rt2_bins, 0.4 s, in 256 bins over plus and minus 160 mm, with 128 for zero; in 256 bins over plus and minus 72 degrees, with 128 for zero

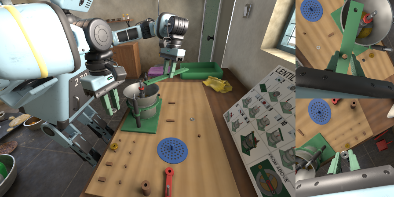R 360 -250 1032, 0 0 -100, -34 -94 0, 22. L 512 58 1021, -18 -18 -97, -71 70 0, 32. Base. Camera 555 -554 1265, -21 83 -52, 98 20 -9

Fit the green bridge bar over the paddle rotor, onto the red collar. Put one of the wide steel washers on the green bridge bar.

0 128 128 128 128 128 128 255 121 126 141 128 128 99 255 128 128 128
